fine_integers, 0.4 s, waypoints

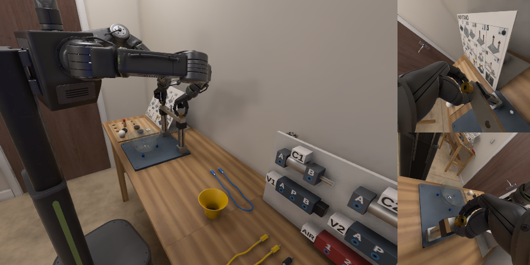R 491 -130 228, 0 1 -100, -50 86 0, 24, tips 13 20 104, 20 57 105, 6 57 105, -8 34 55, -18 33 50. L 545 95 228, 0 0 -100, -26 -97 0, 24, tips 12 -21 104, 20 -57 105, 5 -57 105, -9 -34 56, -18 -33 50. Base. Camera -139 -853 590, 65 62 -44, 69 -72 2
49135,-13022,22842,-8177,30327,83,2400,1286,2045,10427,1967,5712,10498,561,5699,10532,-801,3359,5510,-1796,3317,5029,54459,9475,22750,-31146,4056,12,2356,1241,-2094,10442,1982,-5725,10539,510,-5695,10544,-851,-3379,5558,-1824,-3293,5010,0,0,0

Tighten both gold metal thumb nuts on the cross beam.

49274,-13166,22842,-1646,31323,-8,177,1678,5656,8731,1781,3944,9890,442,3908,9621,-801,3359,5310,-1796,3317,4829,54513,9534,22785,-29591,10472,50,322,1410,-4368,9691,1791,-4295,10104,509,-4420,10044,-863,-3336,5412,-1769,-3293,4762,24,1,-1
